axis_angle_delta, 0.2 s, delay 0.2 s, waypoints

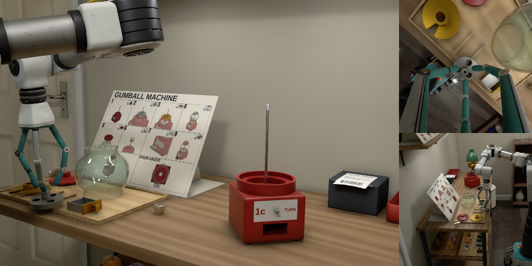R 410 -14 64, 10 1 -100, 38 -92 3, 38, tips 0 -25 200, 22 13 200, -22 13 200. Base. Camera -155 -1017 359, 74 65 -15, 66 -75 0

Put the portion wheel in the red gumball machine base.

position: 0.0 0.0 -2.0; rotation: -0.01 0.69 0.72 0.6; gripper: 0.3; thumb: 0.0 1.4 -0.1; index: -1.2 -0.7 -0.1; middle: 1.2 -0.7 -0.1
base: 0.0 0.0 0.0
